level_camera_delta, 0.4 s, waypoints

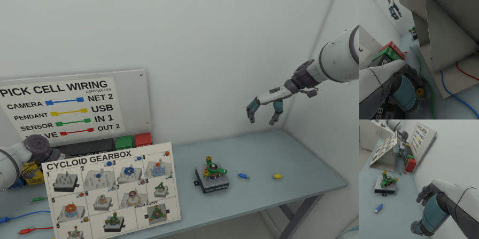R 377 449 671, 0 100 0, -94 0 33, 60, tips 21 18 153, 34 98 154, 9 98 154. L -426 673 498, 0 100 0, -95 0 -32, 36, tips 21 -30 153, 34 -86 155, 9 -87 155. Base. Camera 1553, 0 56 83, 100 0 0

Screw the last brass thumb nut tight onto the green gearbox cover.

R500500500500500500499t500500500i500500500m500500500 L500500500500500500481t500491500i500510500m500508500 B500500500
